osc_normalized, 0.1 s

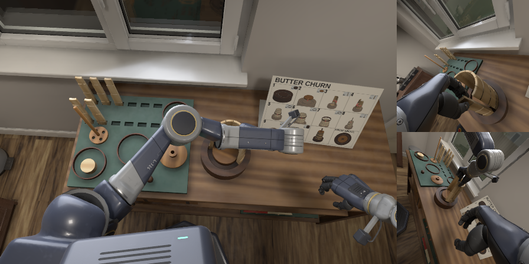R 404 -341 352, 0 0 -100, 57 82 0, 32, tips 15 23 124, 24 70 126, 6 70 125, -10 40 66, -22 38 59. L 508 -55 278, -1 0 -100, -22 -97 0, 5, tips 14 -36 124, 24 -55 125, 6 -55 125, -10 -42 56, -22 -42 51. Base. Camera 123 -34 1195, 36 14 -92, 38 -93 0

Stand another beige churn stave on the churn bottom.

[0.000, 0.000, 0.000, 0.000, 0.000, 0.000, 0.34, 0.000, 0.000, 0.000, 0.000, 0.000, 0.000, 0.000, 0.000, 0.000, 0.000, 0.000, 0.000, 0.000, 0.000, 0.000, 0.006, 0.009, -0.023, 0.001, 0.001, 0.006, 1.00, 0.000, 0.000, 0.000, 0.000, 0.000, 0.000, 0.000, 0.000, 0.000, 0.000, 0.000, 0.000, 0.000, 0.000, 0.000, 0.000, 0.000, 0.000]
